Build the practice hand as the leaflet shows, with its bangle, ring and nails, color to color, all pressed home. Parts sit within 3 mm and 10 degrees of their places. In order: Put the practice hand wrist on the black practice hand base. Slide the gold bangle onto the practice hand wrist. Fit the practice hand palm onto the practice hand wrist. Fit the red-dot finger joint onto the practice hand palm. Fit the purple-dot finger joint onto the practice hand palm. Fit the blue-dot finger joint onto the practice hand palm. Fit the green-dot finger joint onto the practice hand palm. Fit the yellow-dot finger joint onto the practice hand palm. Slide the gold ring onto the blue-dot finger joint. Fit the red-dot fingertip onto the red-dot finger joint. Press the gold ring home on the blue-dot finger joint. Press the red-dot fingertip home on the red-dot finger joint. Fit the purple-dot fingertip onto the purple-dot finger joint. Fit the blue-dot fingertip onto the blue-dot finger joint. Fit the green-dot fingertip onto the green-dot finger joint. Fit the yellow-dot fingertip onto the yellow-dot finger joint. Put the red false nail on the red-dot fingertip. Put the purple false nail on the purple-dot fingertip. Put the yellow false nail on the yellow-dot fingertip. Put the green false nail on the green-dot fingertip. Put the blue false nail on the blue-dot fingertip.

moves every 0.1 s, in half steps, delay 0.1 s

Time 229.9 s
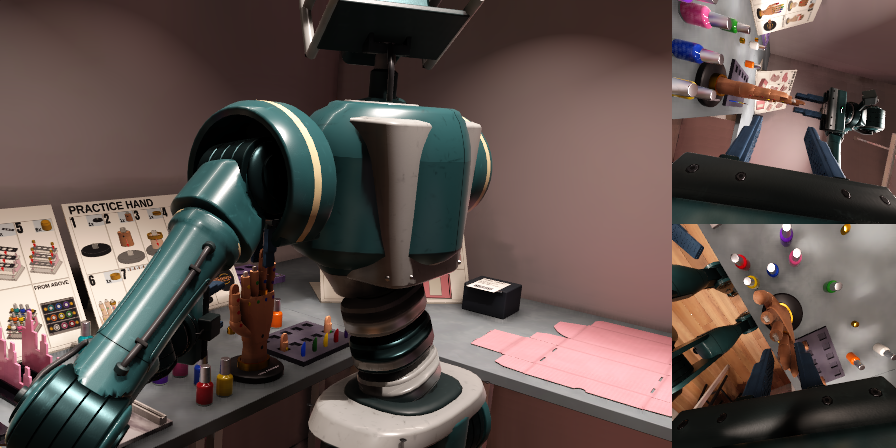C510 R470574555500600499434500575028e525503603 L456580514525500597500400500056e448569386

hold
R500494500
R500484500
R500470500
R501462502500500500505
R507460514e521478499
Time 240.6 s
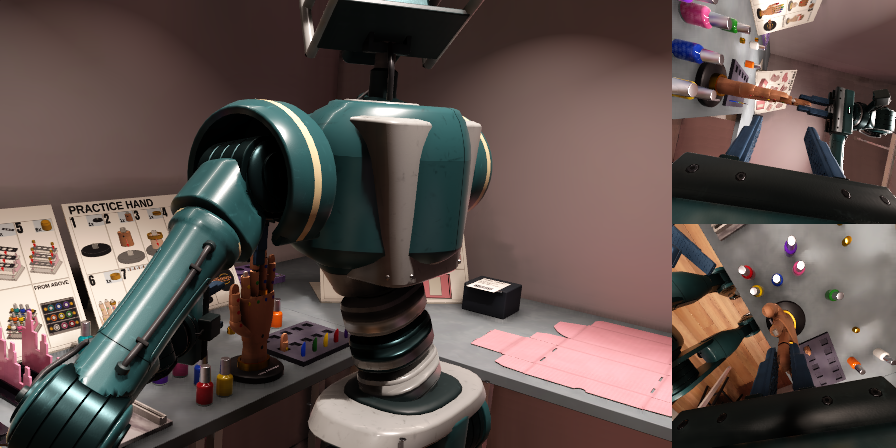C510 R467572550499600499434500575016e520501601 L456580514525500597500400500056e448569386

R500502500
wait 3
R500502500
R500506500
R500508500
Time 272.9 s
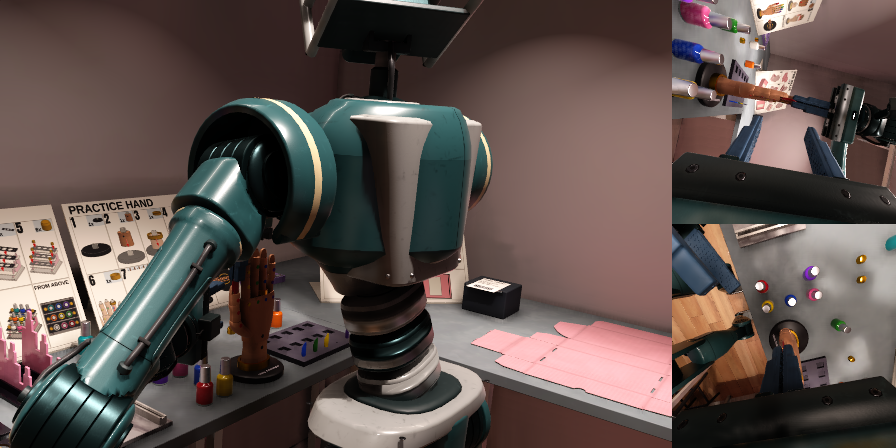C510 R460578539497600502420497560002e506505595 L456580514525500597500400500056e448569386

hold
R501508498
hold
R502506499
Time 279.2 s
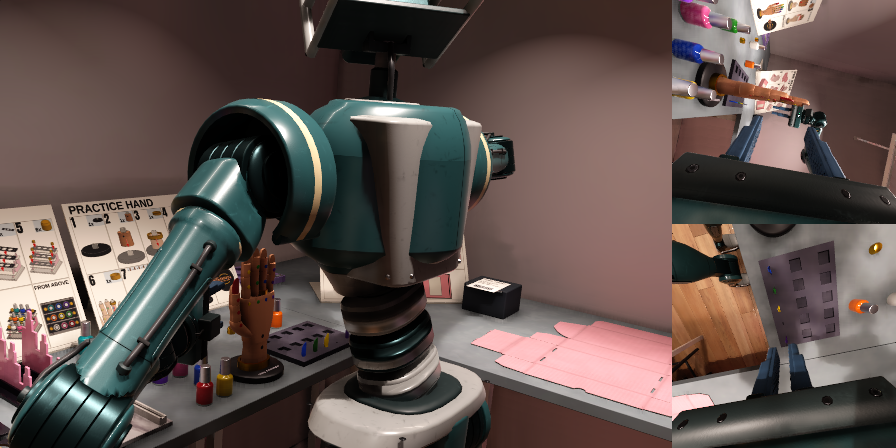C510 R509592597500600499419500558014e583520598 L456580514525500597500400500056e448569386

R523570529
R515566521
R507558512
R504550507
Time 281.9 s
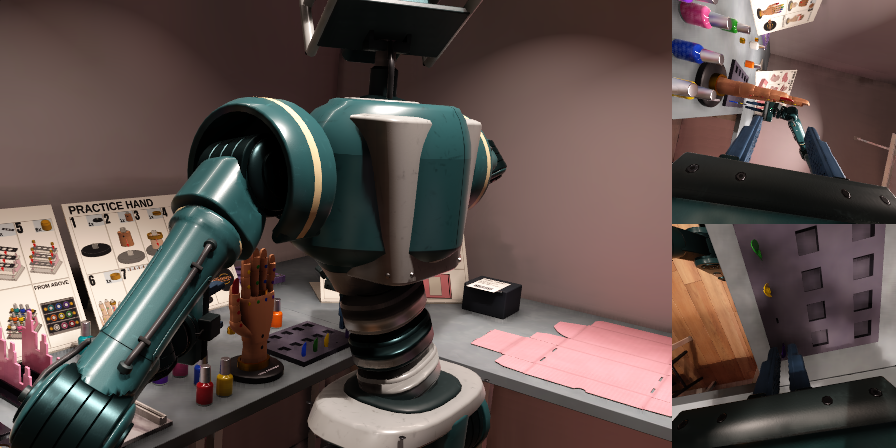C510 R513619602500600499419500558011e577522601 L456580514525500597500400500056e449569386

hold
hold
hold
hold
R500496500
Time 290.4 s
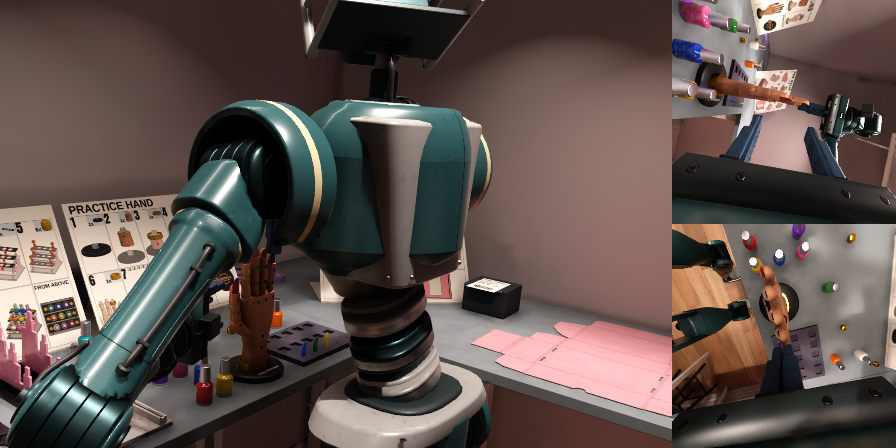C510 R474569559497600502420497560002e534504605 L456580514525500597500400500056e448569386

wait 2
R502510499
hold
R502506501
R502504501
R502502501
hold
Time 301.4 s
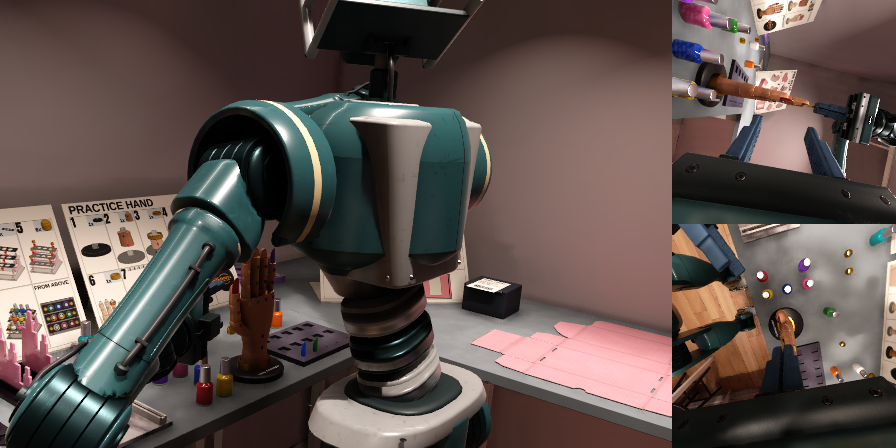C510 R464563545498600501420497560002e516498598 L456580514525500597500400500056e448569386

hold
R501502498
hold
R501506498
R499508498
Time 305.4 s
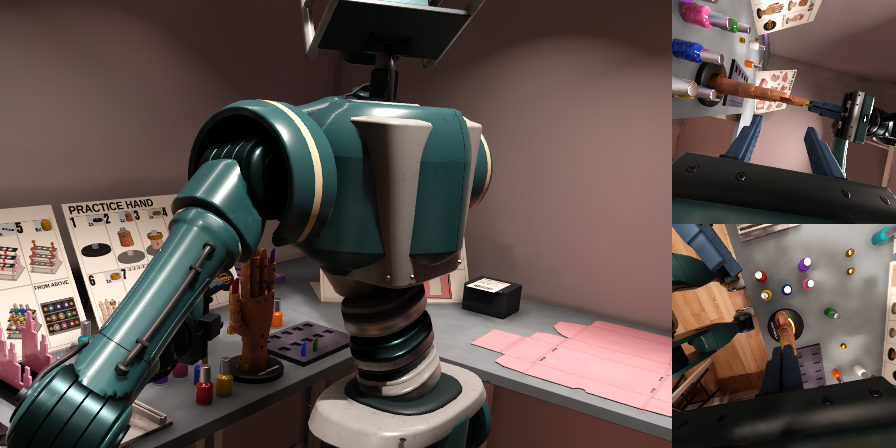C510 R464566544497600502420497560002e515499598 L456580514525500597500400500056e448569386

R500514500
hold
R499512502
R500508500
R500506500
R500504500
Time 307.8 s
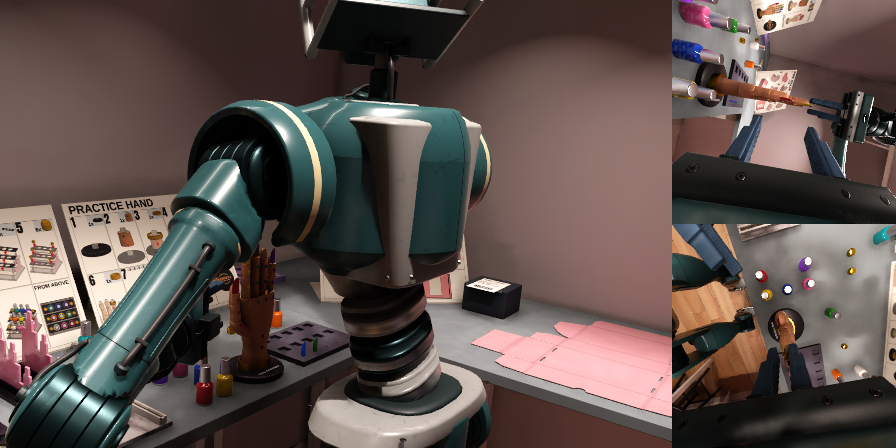C510 R464565545497600501420497559014e516498599 L456580514525500597500400500056e448569386

R512470516
R527472532
R539480548499500498500
R553490566499498498500
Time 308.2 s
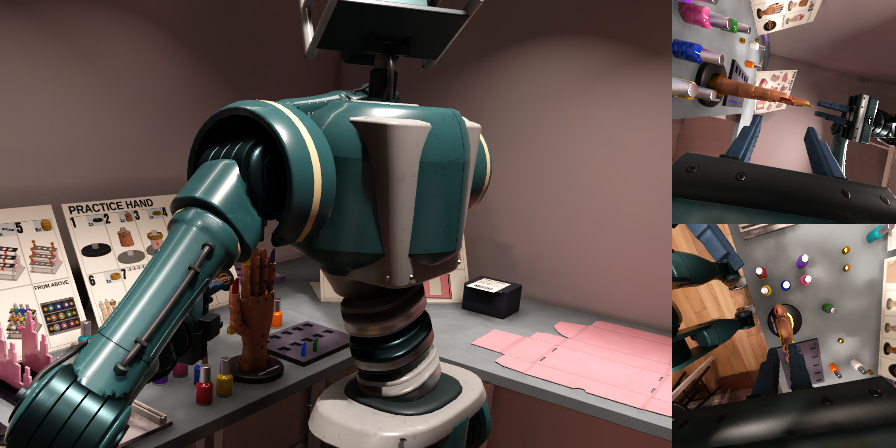C510 R468560550497600501420497560014e525498602 L456580514525500597500400500056e448569386

R563500576499498498500e605516525
R565512575499498498500
R561526566496498499500
R553544557493500502500
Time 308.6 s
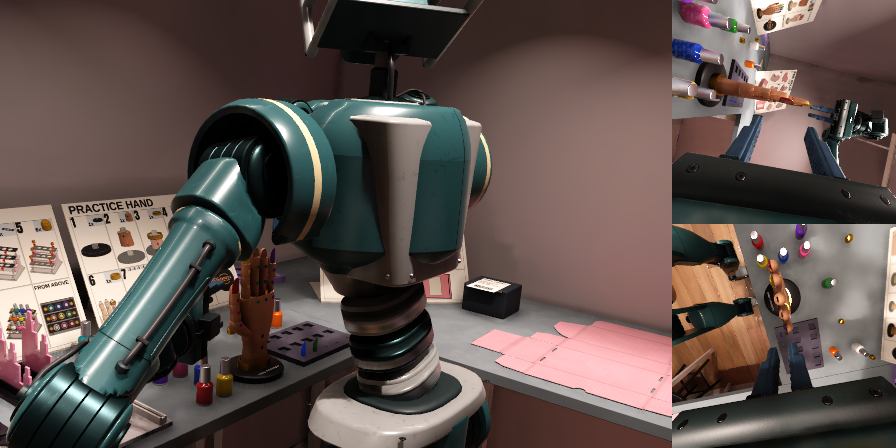C510 R481560565498600499419499558014e548503606 L456580514525500597500400500056e448569386

R546558551493500504500
R545568549490500506500
R544574545490500506500
R540580537492500506500
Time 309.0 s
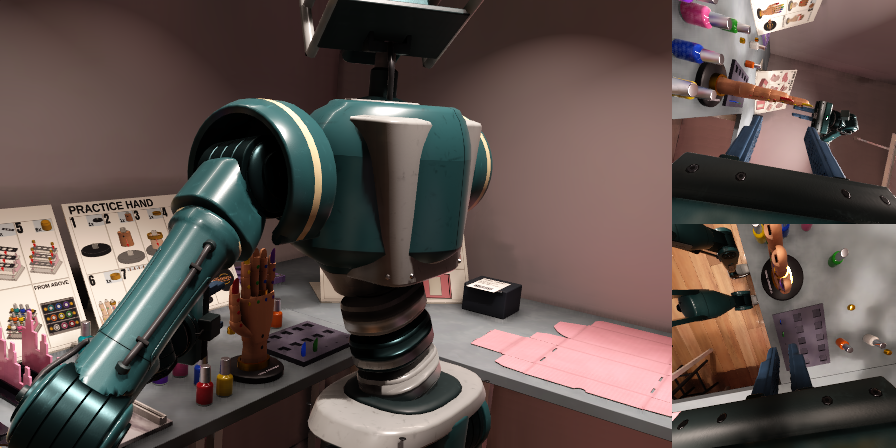C510 R491573576495600492419500558014e567514604 L456580514525500597500400500056e448569386

R532582527495500505500
R519584513497500503500
R510590503
R501586496e479512509
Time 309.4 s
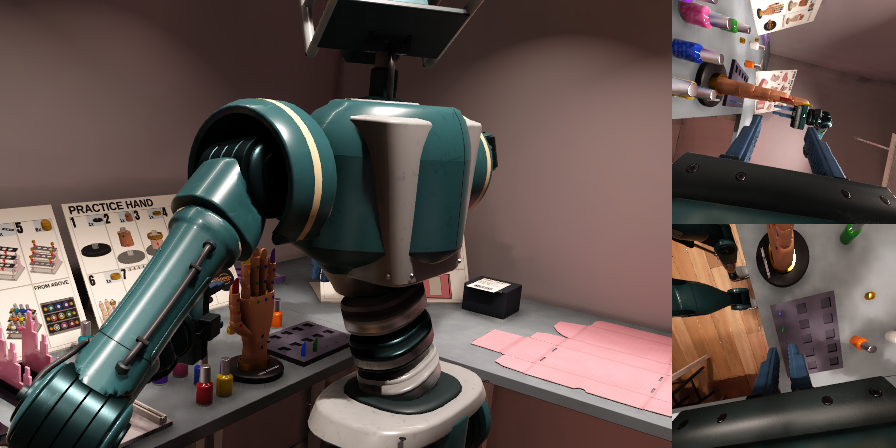C510 R497591580492599488419500558014e573519602 L456580514525500597500400500056e448569386

R500578494e473510509
R499566496
R501554496
R500544500
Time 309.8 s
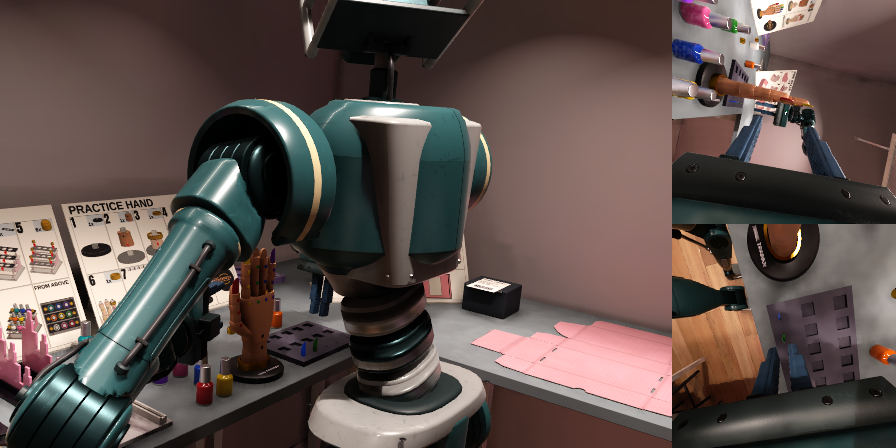C510 R497608579492599488419500558014e567522604 L456580514525500597500400500056e448569386

R499534502
R499524502
R500514500
R500506500
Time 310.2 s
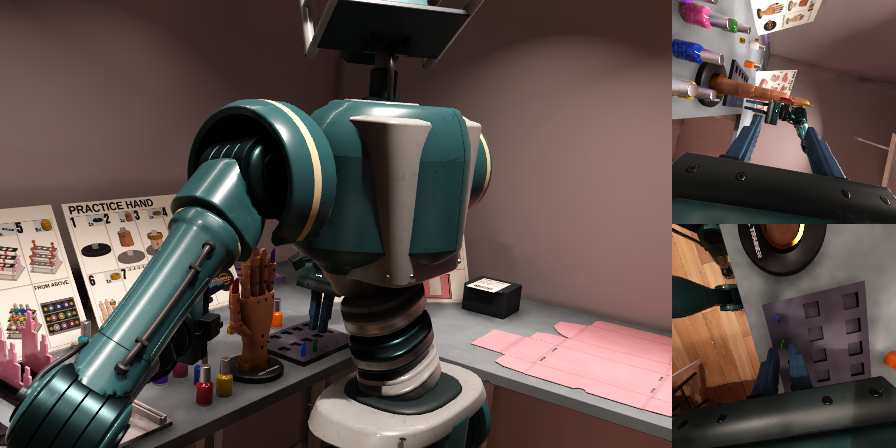C510 R497614580492599488419500558014e565524605 L456580514525500597500400500056e448569386

hold
hold
hold
R500502500500500500503
R498506499
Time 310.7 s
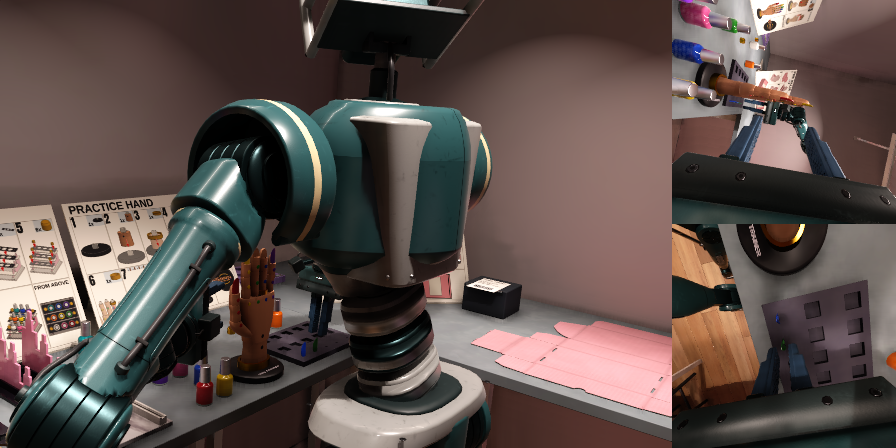C510 R497615580492599488419500558014e565524605 L456580514525500597500400500056e448569386

R499510498500500500495
R499512498
R501514498
R501512498
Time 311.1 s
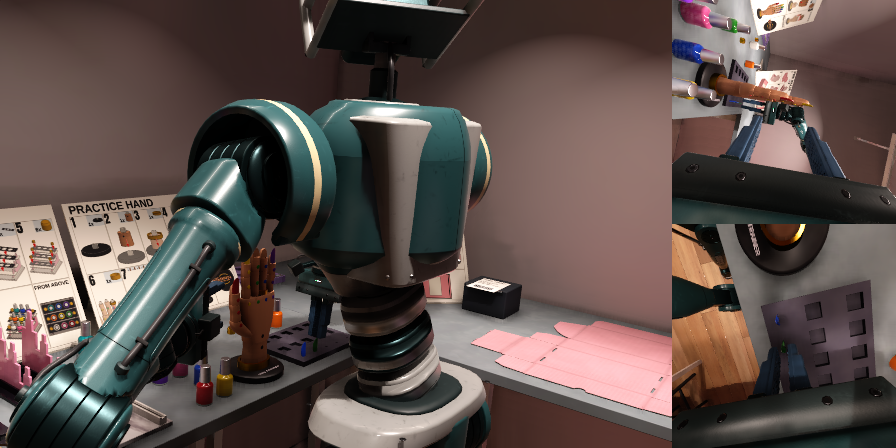C510 R497617579492599488419500558012e564525605 L456580514525500597500400500056e448569386

R500510500
R500508500
R500504500
hold
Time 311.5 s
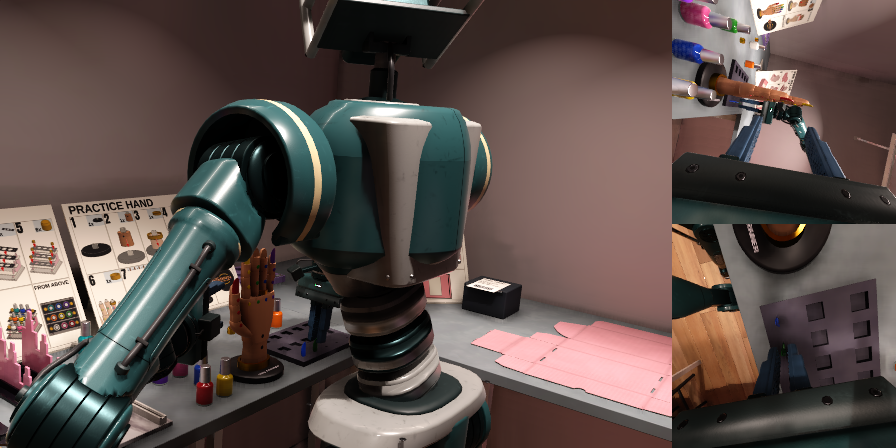C510 R497619579492599488419500558012e563525605 L456580514525500597500400500056e448569386

hold
R500500500500500500488
hold
hold
hold
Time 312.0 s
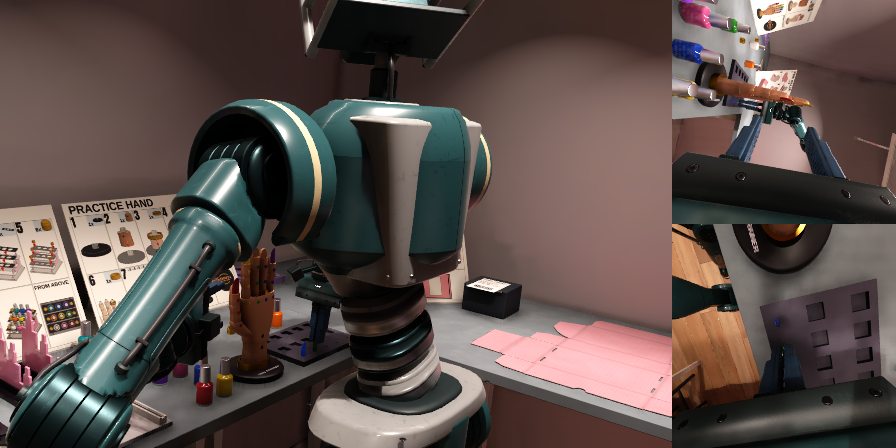C510 R497619579492599488419500558002e563525605 L456580514525500597500400500056e448569386

hold
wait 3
R500498500
R502494499
R501488498
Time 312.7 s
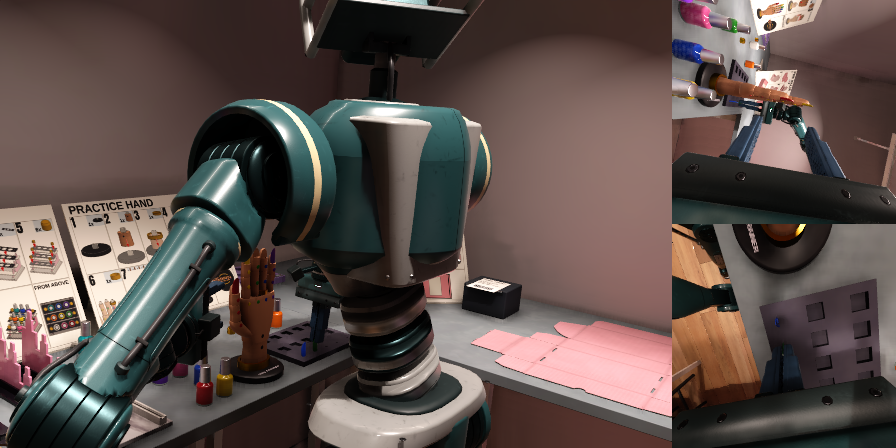C510 R497619579492599488419500558002e563525605 L456580514525500597500400500056e448569386

R499484498
R498476499
R498462501
R501444502
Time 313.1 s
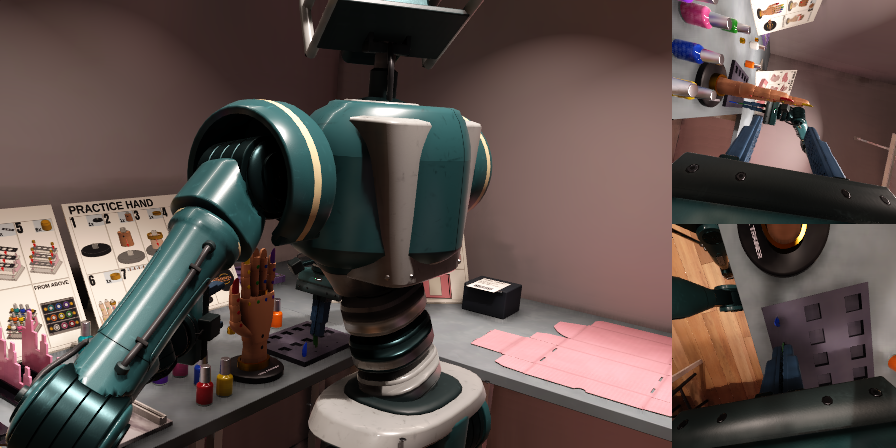C510 R497614579492599488419500558002e565524605 L456580514525500597500400500056e448569386

R504432501
R501422502
R498416501500500500500
R494412500501502502500e518476494 Le499500502
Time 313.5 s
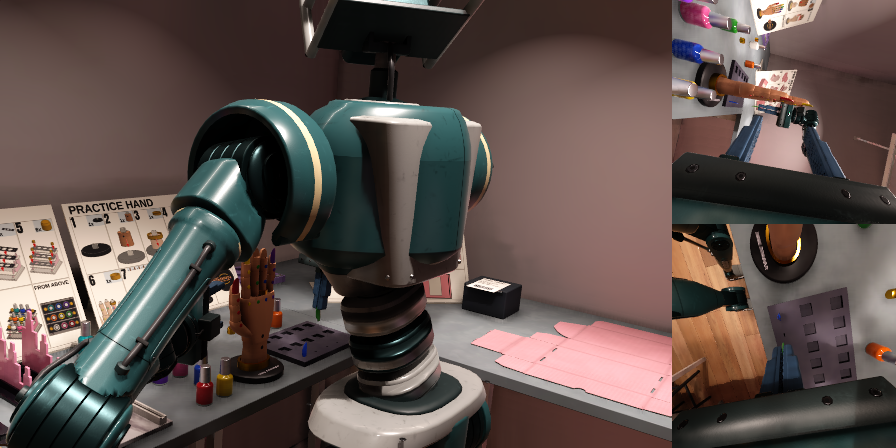C510 R497599579491599489419500558002e571521603 L456580514525500597500400500056e448569386

R488408497
R484406492501502502500
R480404482
R473408470
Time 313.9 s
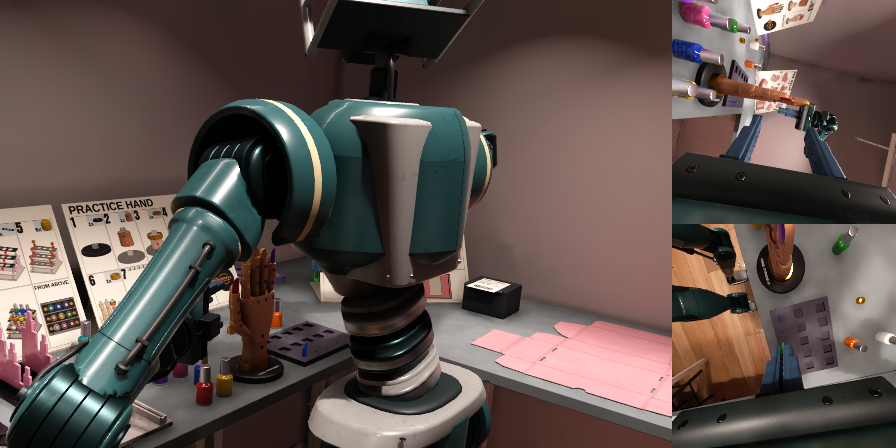C510 R494576577489599490420497560002e573515602 L456580514525500597500400500056e448569386

R467414460500500500500
R458422454
R455430449e429450510
R453444444e422448506
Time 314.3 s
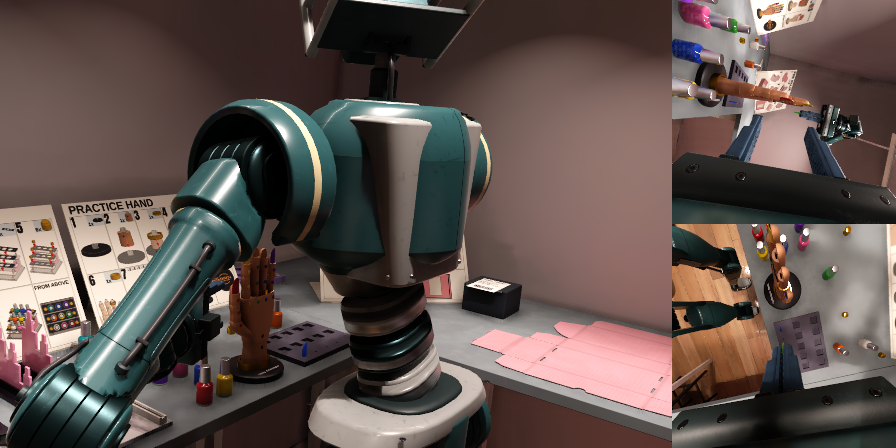C510 R486559568489599490420497560002e560507605 L456580514525500597500400500056e448569386

R450460439e417456501
R446480436e412466496
R448494437e413472492
R454506447
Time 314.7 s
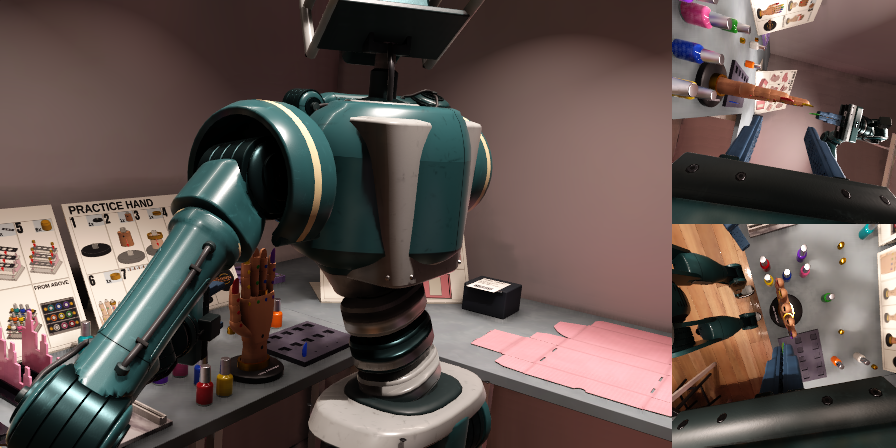C510 R475554555489599490420497560002e541499604 L456580514525500597500400500056e448569386

R463516461
R475526479
R484528492
R492526498
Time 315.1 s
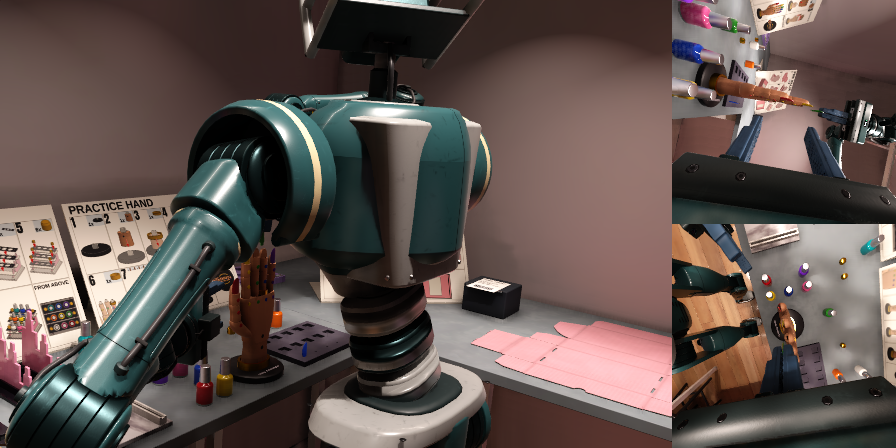C510 R469558549489599490420497560002e532499603 L456580514525500597500400500056e448569386

R496522499
R498516499
R498510499
R500504500
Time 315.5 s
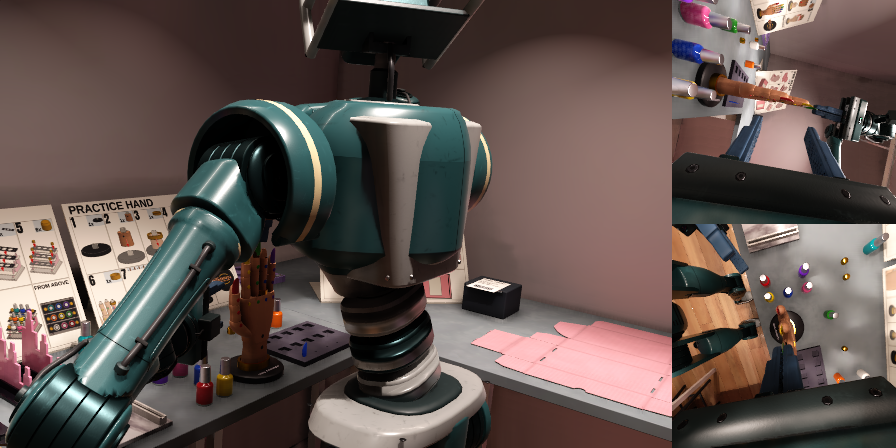C510 R468562549489599490420497560002e530500604 L456580514525500597500400500056e448569386

hold
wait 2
R499502502501500502500
R499502504500500506500
R497500503500500508500
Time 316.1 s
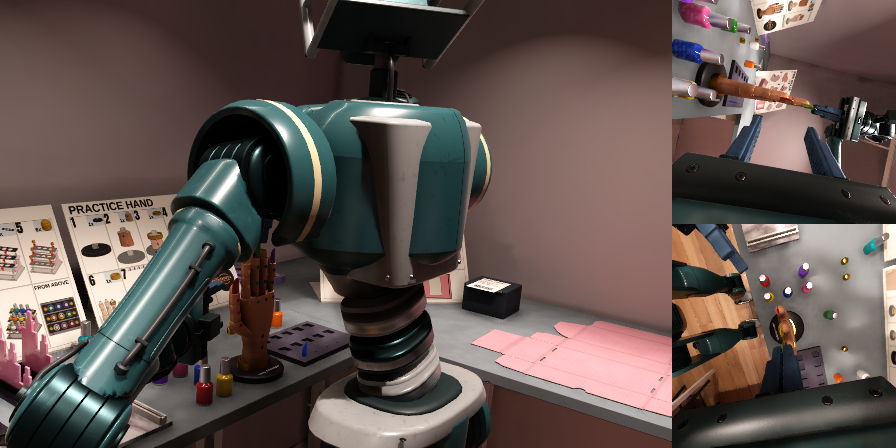C510 R468562549488599490420496559002e532501604 L456580514525500597500400500056e448569386

R497498503500500506500
hold
R499500502499500502500
R500500500
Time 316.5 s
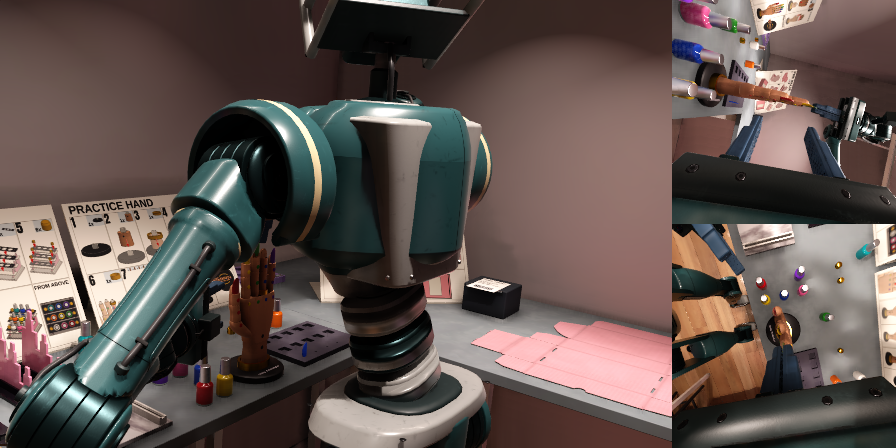C510 R468562550484598490420493559000e533501604 L456580514525500597500400500056e448569386

hold
hold
hold
hold
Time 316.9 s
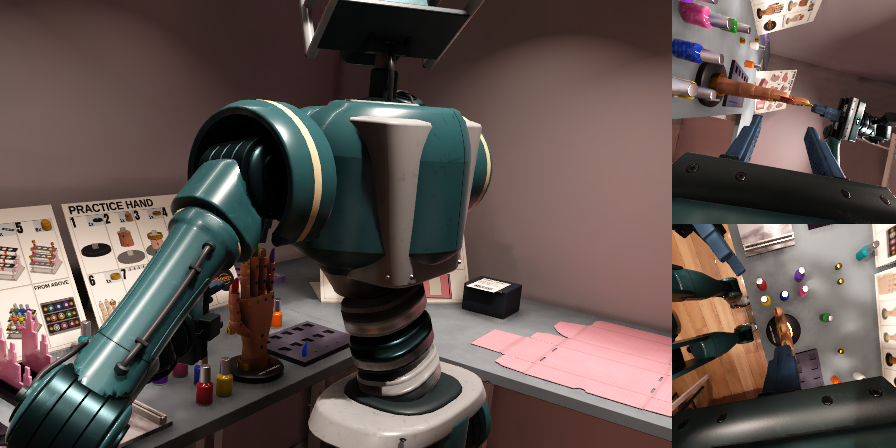C510 R468562550484598490420493559000e533501604 L456580514525500597500400500056e448569386

hold
hold
hold
hold
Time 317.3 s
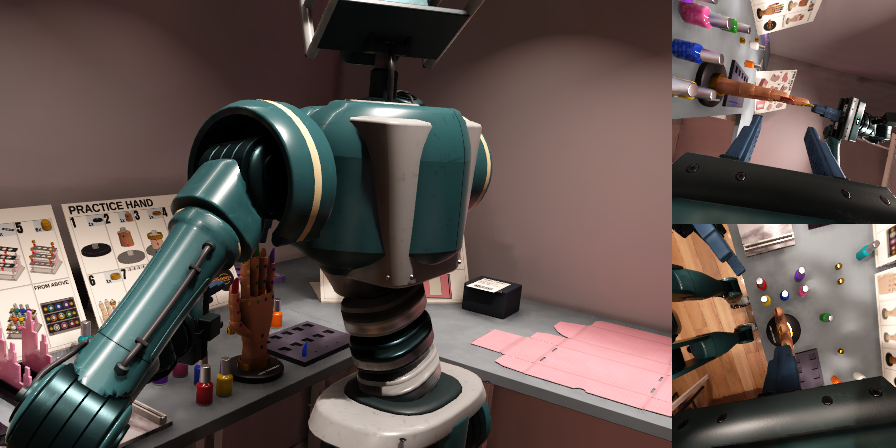C510 R468562550484598490420493559000e533501604 L456580514525500597500400500056e448569386

hold
hold
hold
hold
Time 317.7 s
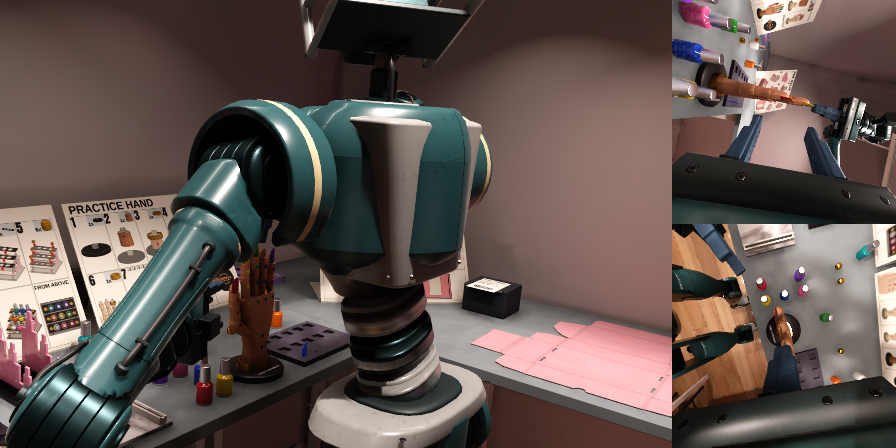C510 R468562550484598490420493559000e533501604 L456580514525500597500400500056e448569386

hold
hold
R499500502502500501500
R499500502503500503500
R500500500505500503500
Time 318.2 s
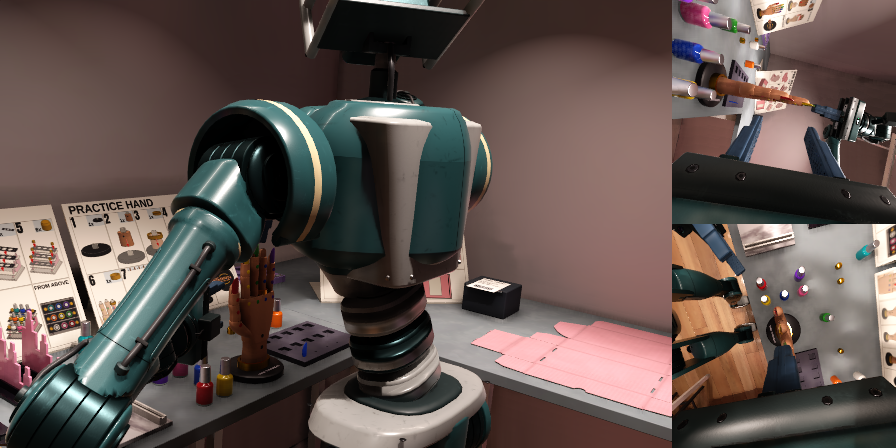C510 R468562550484598491420492559000e533501604 L456580514525500597500400500056e448569386

R500500500505502503500
R500500500505500505500
R500502500505500505500
hold
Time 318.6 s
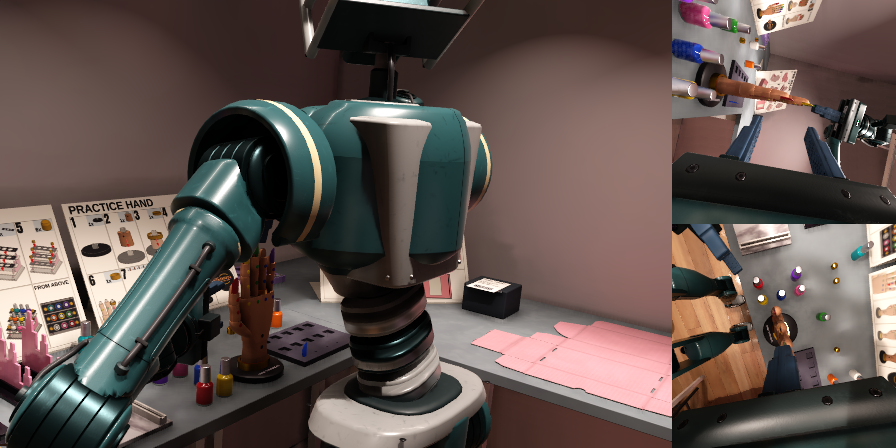C510 R468562550481598494420488559000e533500604 L456580514525500597500400500056e448569386

R500502500504500501500
hold
hold
hold
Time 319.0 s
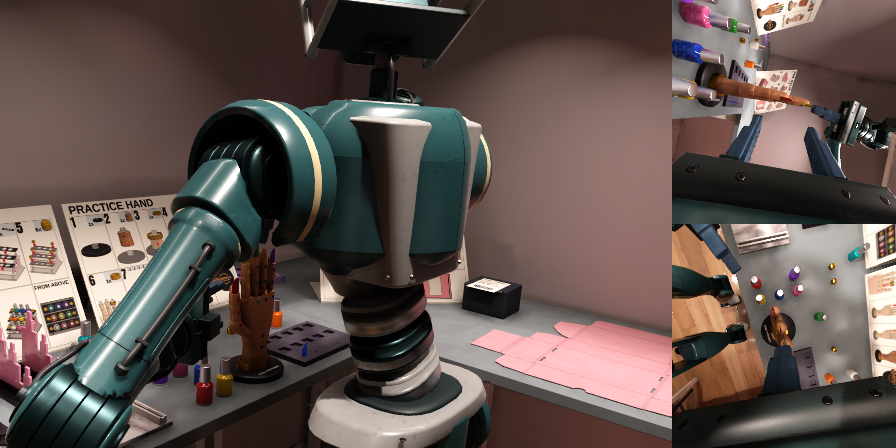C510 R468562549480598496420486559000e533500604 L456580514525500597500400500056e448569386

R498500501501500502500
hold
R498502499501500502500
R500502500503500505500
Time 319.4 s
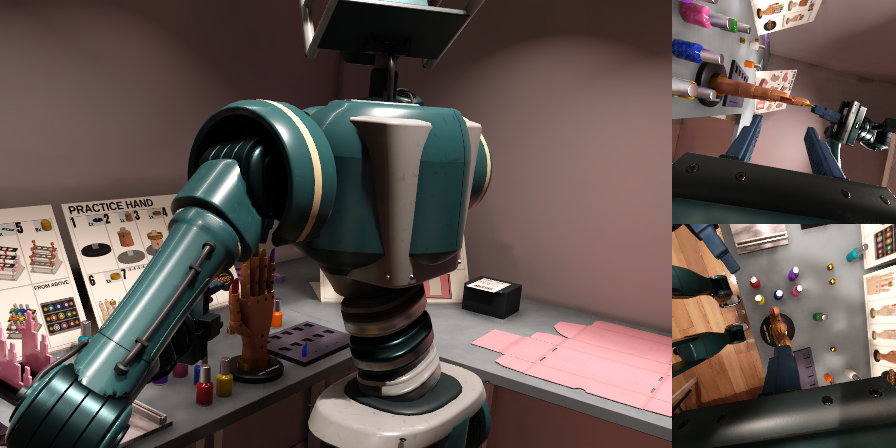C510 R468562550478598497421484559000e533500604 L456580514525500597500400500056e448569386

R500502500505500505500
R500502500505500505500
hold
R500502500501500502500
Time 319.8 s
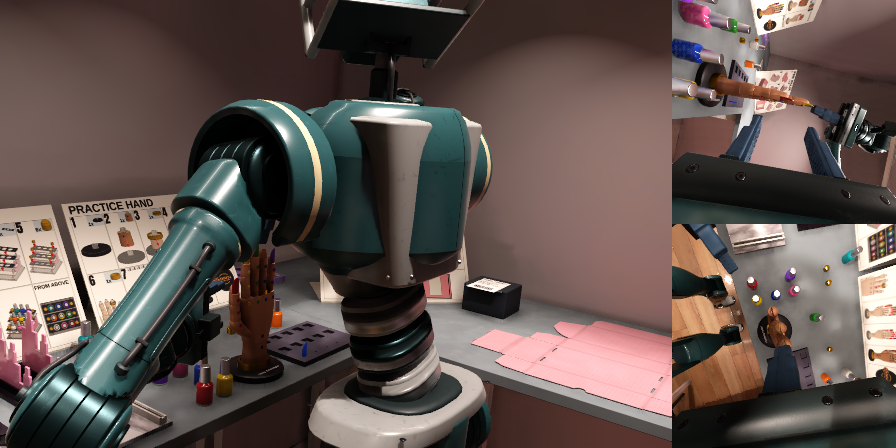C510 R468562549475597499421480558000e533500604 L456580514525500597500400500056e448569386

hold
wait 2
R498502499
R498502499500498500500
R498502499500494500500
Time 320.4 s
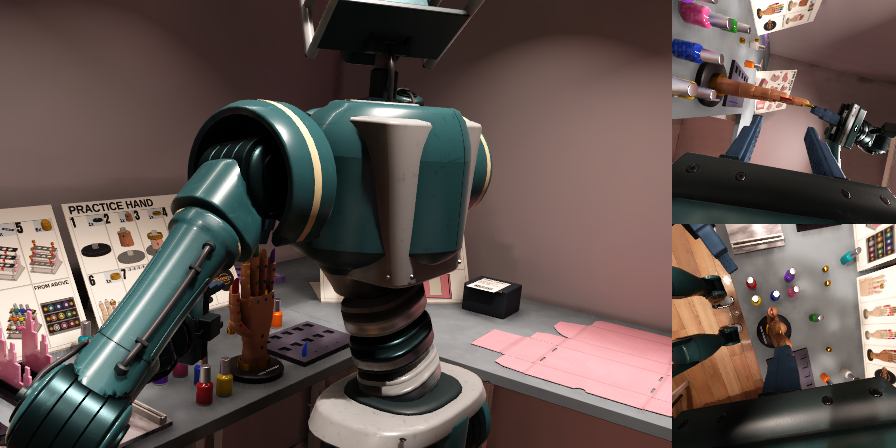C510 R468562549475597500421480558000e533500604 L456580514525500597500400500056e448569386

R498502499499494502500
R498502499499496502500
hold
R498504499
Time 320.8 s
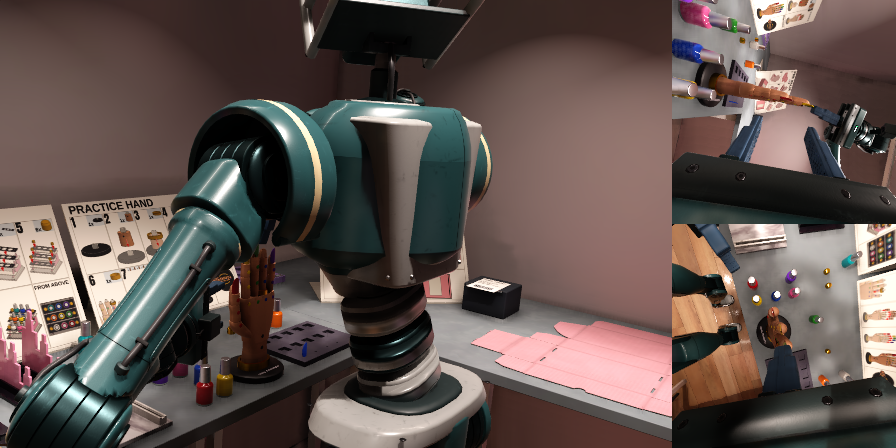C510 R468562549474597499419479555000e533500604 L456580514525500597500400500056e448569386

hold
hold
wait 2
R499504502e500494500
R499506504e500496500
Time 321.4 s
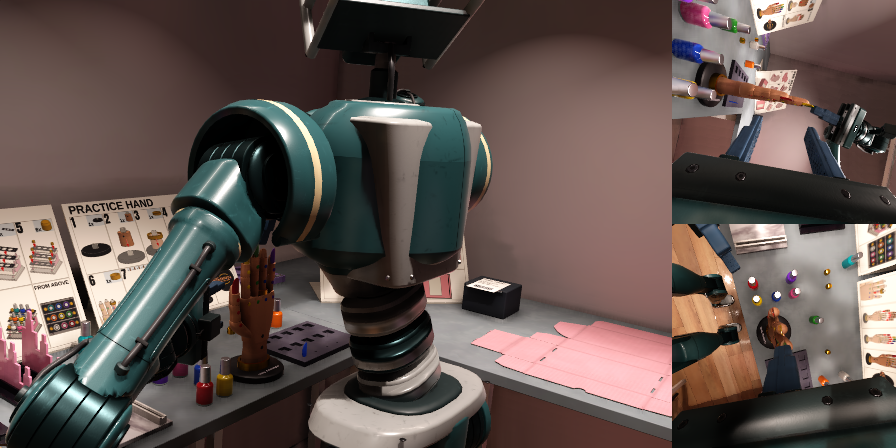C510 R468562549474597499419479555000e533500604 L456580514525500597500400500056e448569386

R499508502
R499508502
R499508502
hold
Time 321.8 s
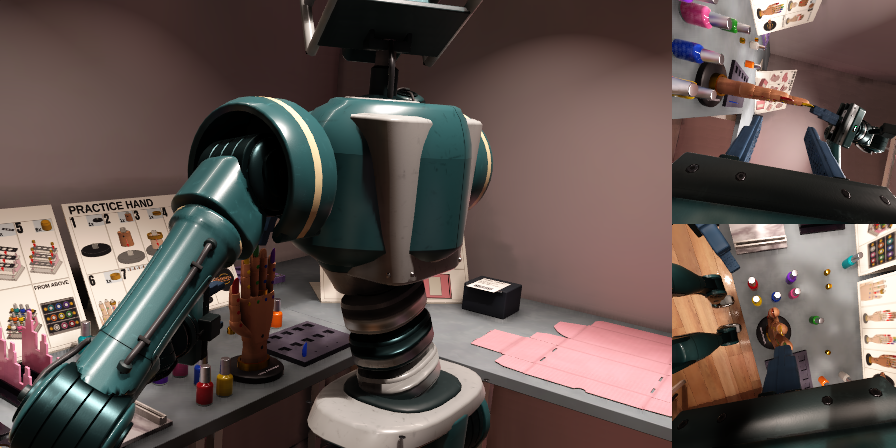C510 R468563549474597498419479555000e533500604 L456580514525500597500400500056e448569386

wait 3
R499508504
R501510504
R501510502
R501510502
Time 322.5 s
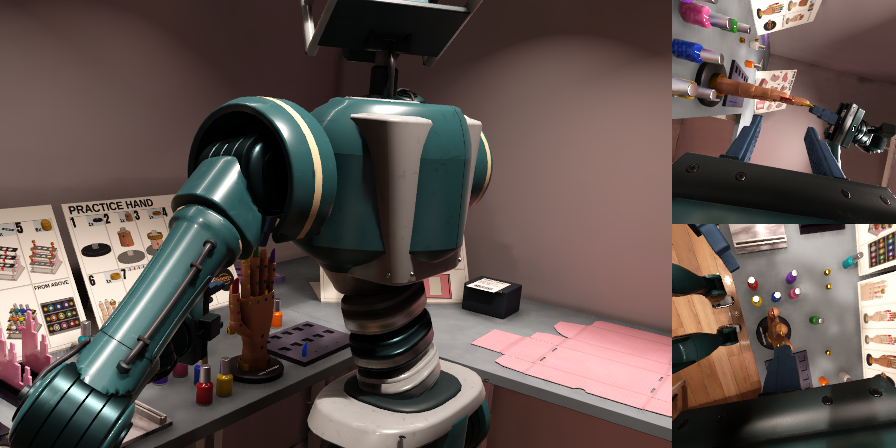C510 R468563549474596498419479555000e534500604 L456580514525500597500400500056e448569386

R499512502
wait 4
R501508502
R501506502
R499504502
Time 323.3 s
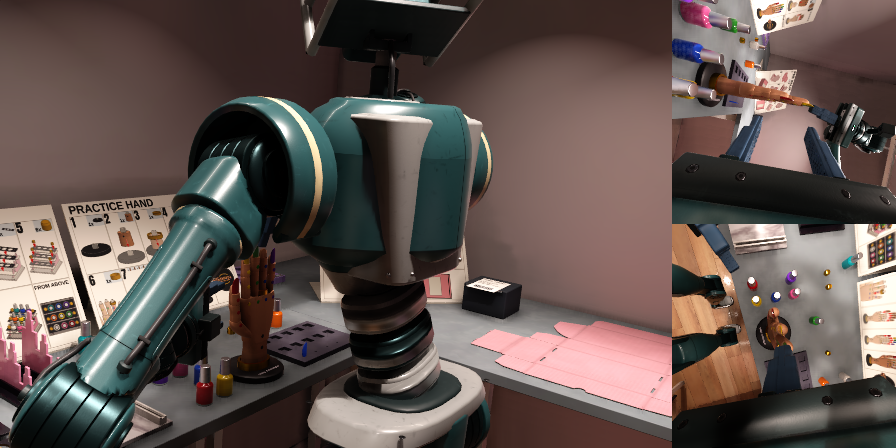C510 R468563549473596498419479555000e534500604 L456580514525500597500400500056e448569386

R500502500
hold
hold
R500502500501500498514
